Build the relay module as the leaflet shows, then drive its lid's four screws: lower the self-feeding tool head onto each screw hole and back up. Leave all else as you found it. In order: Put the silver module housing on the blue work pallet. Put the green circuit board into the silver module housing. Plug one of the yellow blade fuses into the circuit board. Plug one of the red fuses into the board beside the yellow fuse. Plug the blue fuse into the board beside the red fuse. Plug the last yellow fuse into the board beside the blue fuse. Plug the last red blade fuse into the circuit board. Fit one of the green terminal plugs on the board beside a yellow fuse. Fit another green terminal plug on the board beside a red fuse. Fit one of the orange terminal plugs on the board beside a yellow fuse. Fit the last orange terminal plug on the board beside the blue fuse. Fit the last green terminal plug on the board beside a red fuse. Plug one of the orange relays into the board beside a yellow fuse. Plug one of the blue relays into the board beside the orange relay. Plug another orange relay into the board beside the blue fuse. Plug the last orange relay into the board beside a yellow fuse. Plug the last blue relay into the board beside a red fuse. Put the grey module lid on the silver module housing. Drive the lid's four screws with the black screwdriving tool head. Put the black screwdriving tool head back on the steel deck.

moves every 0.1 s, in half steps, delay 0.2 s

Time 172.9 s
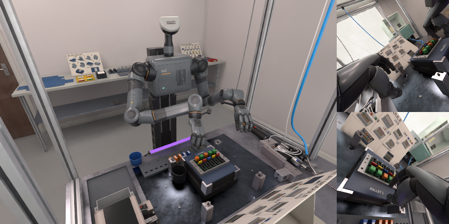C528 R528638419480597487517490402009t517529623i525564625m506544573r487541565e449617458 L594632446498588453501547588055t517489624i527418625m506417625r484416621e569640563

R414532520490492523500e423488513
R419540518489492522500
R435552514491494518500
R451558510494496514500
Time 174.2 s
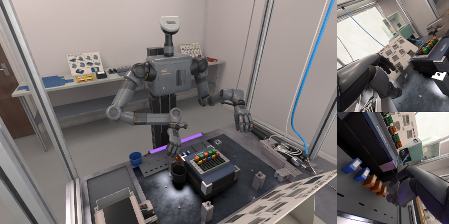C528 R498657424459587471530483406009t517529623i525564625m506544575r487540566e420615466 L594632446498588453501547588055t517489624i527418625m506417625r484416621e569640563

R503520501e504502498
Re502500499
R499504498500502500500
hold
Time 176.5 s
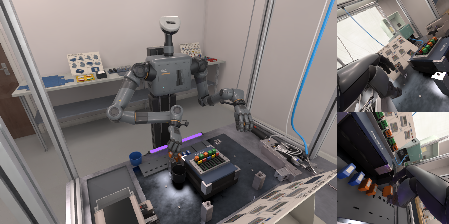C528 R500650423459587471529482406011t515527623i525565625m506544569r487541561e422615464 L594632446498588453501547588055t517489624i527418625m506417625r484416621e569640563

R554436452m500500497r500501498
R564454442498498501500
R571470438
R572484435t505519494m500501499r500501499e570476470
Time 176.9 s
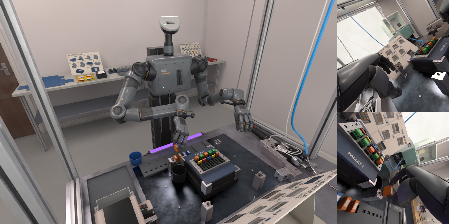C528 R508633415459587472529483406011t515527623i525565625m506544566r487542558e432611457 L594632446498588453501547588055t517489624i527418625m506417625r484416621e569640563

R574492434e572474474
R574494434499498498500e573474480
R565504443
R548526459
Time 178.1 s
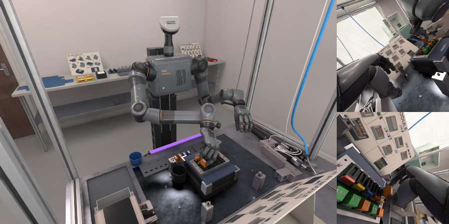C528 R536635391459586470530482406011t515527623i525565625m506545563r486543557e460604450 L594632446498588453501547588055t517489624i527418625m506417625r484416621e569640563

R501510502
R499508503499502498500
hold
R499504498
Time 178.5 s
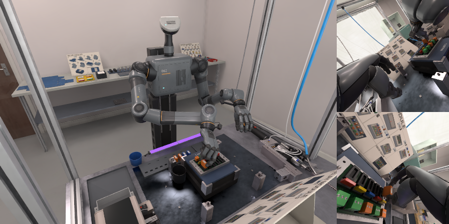C528 R536637391460587470526479406012t517527623i525565625m506545563r486543557e461606450 L594632446498588453501547588055t517489624i527418625m506417625r484416621e569640563

hold
R500504500
hold
R500502500
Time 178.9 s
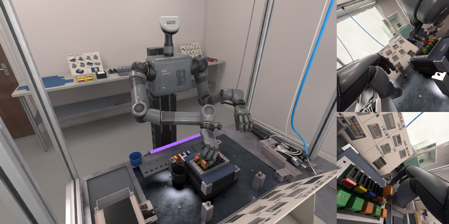C528 R536637391460587470525479406012t517527623i525565625m506545563r486543557e461606450 L594632446498588453501547588055t517489624i527418625m506417625r484416621e569640563

R500498500501500502500
R499500498505498502500
R499502498509494504500
R498504501
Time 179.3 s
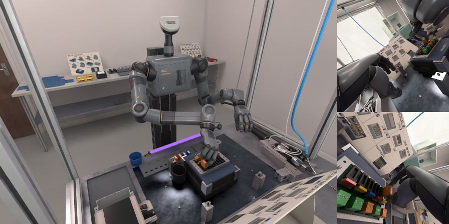C528 R536637392460587470526480405012t517527623i525565625m506545563r486543557e461606450 L594632446498588453501547588055t517489624i527418625m506417625r484416621e569640563

R498508501
hold
hold
hold
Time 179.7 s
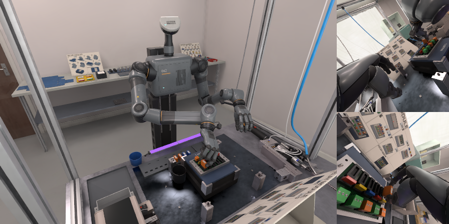C528 R536637392459587472528483406012t517527623i525565625m506545563r486543557e461605450 L594632446498588453501547588055t517489624i527418625m506417625r484416621e569640563

R499504498
R499502498
R500502500504498503500
R498504501506496503500
R498508501t503519494
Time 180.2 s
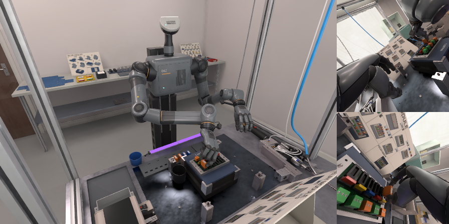C528 R536637391459587473529484406012t517527623i525565625m506545563r486543557e461605450 L594632446498588453501547588055t517489624i527418625m506417625r484416621e569640563

R500510500
R500508500
hold
hold
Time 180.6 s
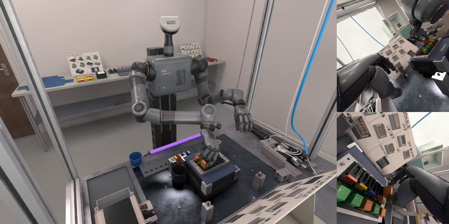C528 R536637392458587474530486406011t516527623i525565625m506545563r486543557e461605450 L594632446498588453501547588055t517489624i527418625m506417625r484416621e569640563

R498514501496502500500
R497522504493504499500
R497528504496504500500
R497532499
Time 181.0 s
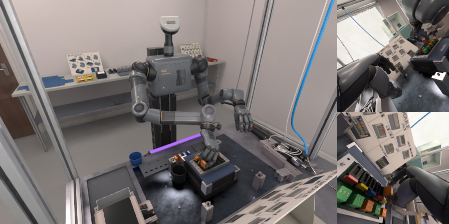C528 R536638392458586472529483406011t515527623i525565625m506545563r486543557e461605450 L594632446498588453501547588055t517489624i527418625m506417625r484416621e569640563

R497528499
Rt505517496
hold
hold
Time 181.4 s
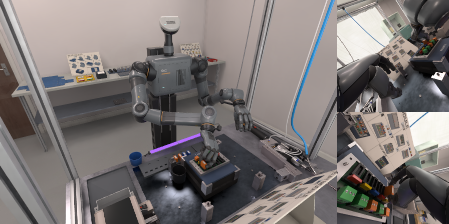C528 R536639392458586470528481406010t513529622i525566625m506545563r486543557e462606451 L594631446498588453501547588055t517489624i527418625m506417625r484416621e569640563

R495518498t505512497i499485495
R495514498t502504499i500495499
R495510496t500499500i500501500
R496506497t500498500
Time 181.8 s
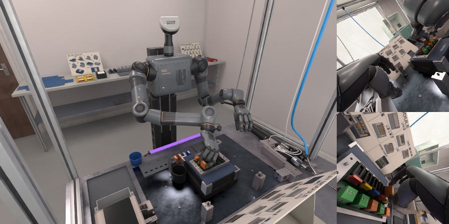C528 R536639392458586471528481406010t513529622i525567625m506545563r486543557e461606451 L594632446498588453501547588055t517489624i527418625m506417625r484416621e569640563

R496500497t500498500i500501500e495494496
R496492497t501497500i500502500e495492494
R496476497t500496501i500503500e496490493
R496464505501500497500i500502500
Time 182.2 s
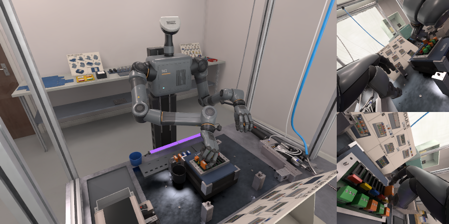C528 R536639392458586472528482406013t512527622i525569625m506545563r486543557e461606451 L594632446498588453501547588055t517489624i527418625m506417625r484416621e569640563

R489472526505500493500t501498501m500500501r500500501
R478488548510500485500t503498501m500499505r500499505
R466496565514500479500m500500506r500497506
R461498577515500476500t503499501m500500506r500498507
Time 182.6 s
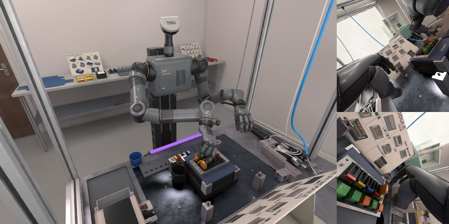C528 R534634396462589474527484405018t513524623i526571625m506545564r486543557e459605450 L595632446498588453501547588055t517489624i527418625m506417625r484416621e569641563

R459504580517500476500t502499500m500500506r500499505e434534530
R459510582519500476500m500500505
R462520579517500477500m500500504r500500502
R464532573516502478500m500500502
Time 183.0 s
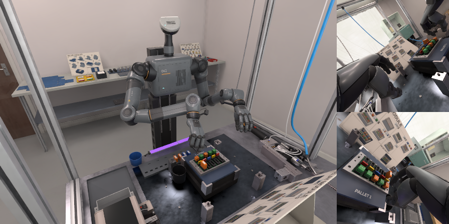C528 R526634413479597485526490404019t516522623i526571625m506544572r487540565e445613455 L594632446498588453501547588055t517489624i527418625m506417625r484416621e569640563

R466548565515502481500
R473562557514500484500
R480570540510500488500e450516547
R488572524505500493500e464508535
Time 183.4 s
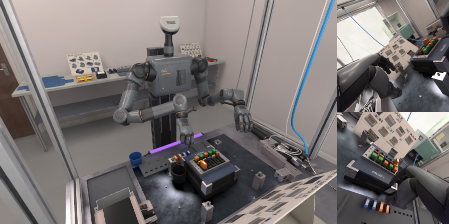C528 R519643429495600496524497403019t517522623i526571625m506544575r487540566e431621466 L594632446498588453501547588055t517489624i527418625m506417625r484416621e569640563

R492558511503500496500
R498540505
R499520503
hold
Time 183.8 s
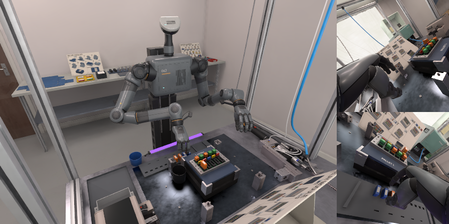C528 R517656434500600500524500403019t517522623i526571625m506544575r487540566e423624474 L594632446498588453501547588055t517489624i527418625m506417625r484416621e569640563

hold
hold
R502510495t500498500i500502500
R503520492502498499500
R503522496
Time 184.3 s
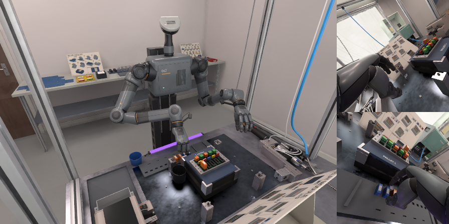C528 R517658434500600500524500403019t517522623i526571625m506544575r487540566e423624475 L594632446498588453501547588055t517489624i527418625m506417625r484416621e569640563

R500518500500500500500
R500510500
hold
hold
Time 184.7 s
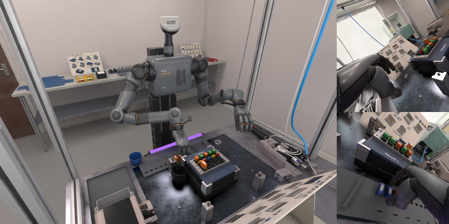C528 R517662433500600500525500403022t516520623i526573625m506544575r487540566e423625476 L594632446498588453501547588055t517489624i527418625m506417625r484416621e569640563

Rt501503500i500497500
Rt500505500i499495500
Ri499494500
Rt500504500i500494500
Rt500500501i499494500
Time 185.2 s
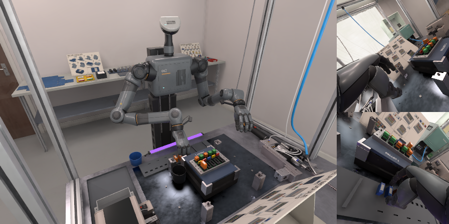C528 R517663433500600500525500403017t517523623i526569625m506544575r487540566e423625476 L594632446498588453501547588055t517489624i527418625m506417625r484416621e569640563

Rt500499500i500499499
Rt501507498i500492497m500500499r500500499
Rt502517496i499486495m500500497r500500497
Rt502522494i498481493
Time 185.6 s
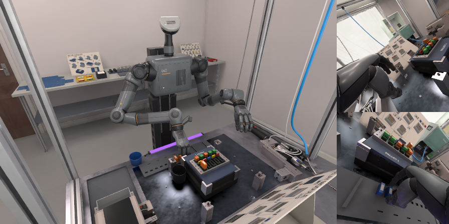C528 R517663433500600500525500403015t516523624i525565625m506544575r487540566e423625476 L594632446498588453501547588055t517489624i527418625m506417625r484416621e569640563

Rm500500497r500500497
R500498500i498481493m500500497r500500497
R500490500m500500497
R500478500m500500497r500500497
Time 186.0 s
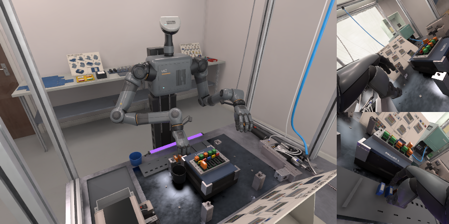C528 R517663433500600500525500403012t516526623i525564624m506544571r487540563e423625476 L594632446498588453501547588055t517489624i527418625m506417625r484416621e569640563

R500458500
R501438497t505520495m500500497r500501497
R505422488e515486468
R509414479e526482459
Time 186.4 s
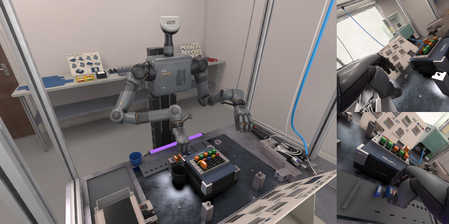C528 R517656433500600500525500403012t514526623i525564624m506544568r487540560e423624475 L594632446498588453501547588055t517489624i527418625m506417625r484416621e569640563

R520416465m500500497r500501498e539480455
R530426453
R537442438
R543460428
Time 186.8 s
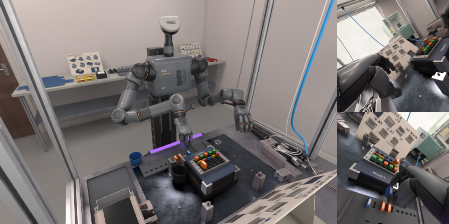C528 R520638427500600500525500403012t515526623i525564624m506544565r487542557e428621467 L594632446498588453501547588055t517489624i527418625m506417625r484416621e569640563

R547476421
R550486419
R552490419
R549496420e550466471
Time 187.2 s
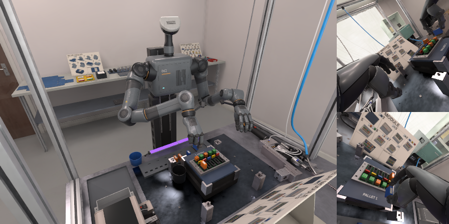C528 R530630410500600501525501403012t515526623i525564624m506544564r487542556e441615458 L594632446498588453501547588055t517489624i527418625m506417625r484416621e569640563

R536516439
R522534459497502499500
R510536481
R502526495
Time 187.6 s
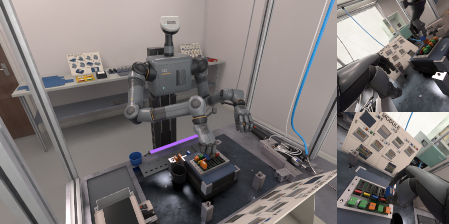C528 R540631396499600501525501403012t515526623i525564624m506544564r487542556e452609452 L595632446498588453501547588055t517489624i527418625m506417625r484416621e569640563

Rt506520494m500501500r500501500
R500504500
hold
hold
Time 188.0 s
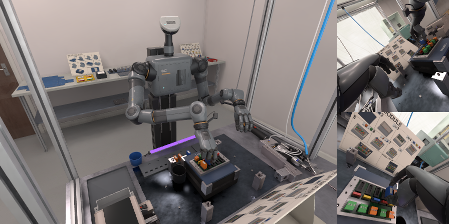C528 R540636394500600500524500403012t516526623i525564624m506545563r486542556e454610453 L594632446498588453501547588055t517489624i527418625m506417625r484416621e569640563

R500504500500502500500
R499508503498504501500
R499510503
R501508502
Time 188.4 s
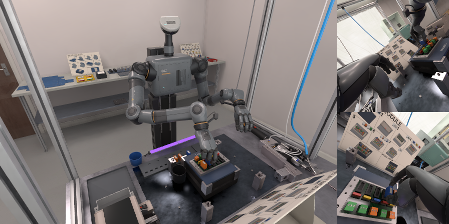C528 R540636394500600500523500403012t516526623i525564624m506545564r486543556e454610453 L594632446498588453501547588055t517489624i527418625m506417625r484416621e569640563

hold
hold
hold
R499510498502500499500
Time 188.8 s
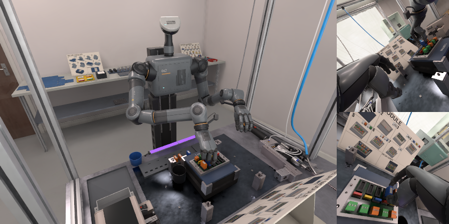C528 R541637394499600499522499403012t516526623i525564624m506545564r486543556e454611453 L594632446498588453501547588055t517489624i527418625m506417625r484416621e569640563

R499520498
R498526501502500499500
R500530500
R499526498
Rt502519495
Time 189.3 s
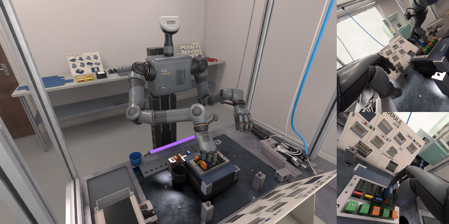C528 R540639394501600500522499403012t516526623i525564624m506545564r486543556e454611454 L594632446498588453501547588055t517489624i527418625m506417625r484416621e569640563

hold
hold
R499518498t503515497i499484495
R499512498t501506499i499494499
